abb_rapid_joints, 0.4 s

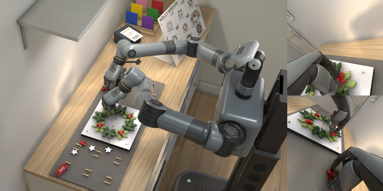R joints 53 53 -45 84 94 -66 -38, 647 -175 32, 0 0 -100, 36 93 0, 17, tips 17 23 123, 26 69 125, 6 44 75, -13 40 67. L joints 102 27 -103 91 72 -87 135, 617 -8 65, 7 2 -100, -68 -73 -6, 0, tips 17 -35 123, 24 -57 125, 6 -45 65, -13 -42 58. Torso joints 554. Base. Camera 242 1154 1486, 12 -67 -73, -96 -26 7
T_ROB_R: MoveAbsJ [52.9,52.8,-44.9,84.5,93.6,-65.9,-37.6], vmax, fine, tool0;
T_ROB_R: g_MoveTo 16.9;
T_ROB_R: Set_thumb [16.7,23.3,123.4];
T_ROB_R: Set_index [25.6,69.4,125.1];
T_ROB_R: Set_middle [5.6,43.9,75.4];
T_ROB_R: Set_ring [-13.1,40.2,67.2];
T_ROB_L: MoveAbsJ [101.7,26.9,-103.4,91.4,71.9,-86.8,135.4], vmax, fine, tool0;
T_ROB_L: g_MoveTo 0.0;
T_ROB_L: Set_thumb [16.9,-35.4,123.0];
T_ROB_L: Set_index [24.4,-57.2,125.1];
T_ROB_L: Set_middle [5.6,-45.1,65.1];
T_ROB_L: Set_ring [-13.4,-41.9,58.2];
Set_torso [554.4];
Set_base [0.0,0.0,0.0];

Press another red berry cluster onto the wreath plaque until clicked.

T_ROB_R: MoveAbsJ [52.6,52.4,-45.1,84.0,93.4,-65.6,-38.1], vmax, fine, tool0;
T_ROB_R: g_MoveTo 17.1;
T_ROB_R: Set_thumb [16.9,23.9,123.6];
T_ROB_R: Set_index [25.7,69.6,125.1];
T_ROB_R: Set_middle [5.6,43.9,75.7];
T_ROB_R: Set_ring [-13.1,40.2,67.6];
T_ROB_L: MoveAbsJ [101.2,26.1,-103.7,90.7,71.5,-86.6,135.7], vmax, fine, tool0;
T_ROB_L: Set_thumb [17.9,-41.4,121.0];
T_ROB_L: Set_index [23.4,-50.1,122.1];
T_ROB_L: Set_middle [5.6,-45.1,64.1];
T_ROB_L: Set_ring [-13.4,-42.9,57.1];
